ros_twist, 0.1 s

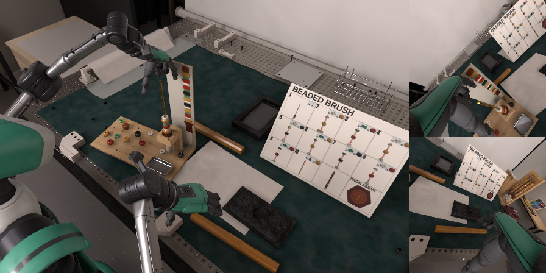R 382 -311 1033, 0 0 -100, 92 -38 0, 96, tips 15 -12 123, 21 106 124, 4 106 125, -13 107 122, -28 104 102. L 594 14 1153, -6 0 -100, -99 12 6, 69, tips 16 10 124, 16 -104 124, 7 -44 74, -10 -40 65, -21 -39 57. Base. Camera 116 -598 1706, 52 47 -72, 66 -75 -1

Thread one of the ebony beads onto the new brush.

right_twist: {linear: {x: 0.000, y: 0.000, z: 0.000}, angular: {x: 0.00, y: 0.00, z: 0.00}}
right_gripper: {position: 0.096}
right_thumb: {thumb_x: 0.000, thumb_y: 0.000, thumb_z: 0.000}
right_index: {index_x: 0.000, index_y: 0.000, index_z: 0.000}
right_middle: {middle_x: 0.000, middle_y: 0.000, middle_z: 0.000}
right_ring: {ring_x: 0.000, ring_y: 0.000, ring_z: 0.000}
right_little: {little_x: 0.000, little_y: 0.000, little_z: 0.000}
left_twist: {linear: {x: 0.000, y: 0.000, z: 0.000}, angular: {x: 0.00, y: 0.00, z: 0.00}}
left_gripper: {position: 0.072}
left_thumb: {thumb_x: 0.000, thumb_y: 0.000, thumb_z: 0.000}
left_index: {index_x: -0.002, index_y: -0.013, index_z: 0.000}
left_middle: {middle_x: 0.000, middle_y: 0.000, middle_z: 0.000}
left_ring: {ring_x: 0.000, ring_y: 0.000, ring_z: 0.000}
left_little: {little_x: 0.000, little_y: 0.000, little_z: 0.000}
cmd_vel: {linear: {x: 0.000, y: 0.000}, angular: {z: 0.00}}
